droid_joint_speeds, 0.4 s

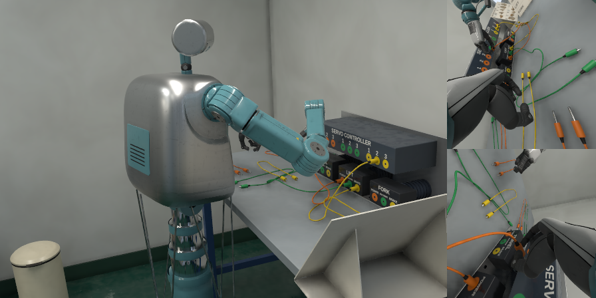R joints 48 35 -38 107 51 -69 -39, 553 -148 166, 48 -13 -87, 27 96 0, 4, tips 18 32 107, 18 58 109, 6 45 63. L joints 36 46 -40 120 58 -68 -26, 444 158 110, 24 7 -97, -30 95 0, 12, tips 17 -28 106, 17 -66 108, 7 -44 74. Torso joints 320. Base. Camera -704 -1365 653, 53 81 -26, 82 -56 -7

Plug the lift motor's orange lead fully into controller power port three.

[0.02, 0.00, 0.00, -0.03, 0.03, 0.00, -0.04, 1.00, 0.000, 0.000, 0.000, 0.000, 0.000, 0.000, 0.000, 0.000, 0.000, 0.00, 0.00, 0.00, 0.00, 0.00, 0.00, 0.00, 0.88, 0.000, 0.000, 0.000, 0.000, 0.000, 0.000, 0.000, 0.000, 0.000, 0.000, 0.000, 0.000, 0.000]
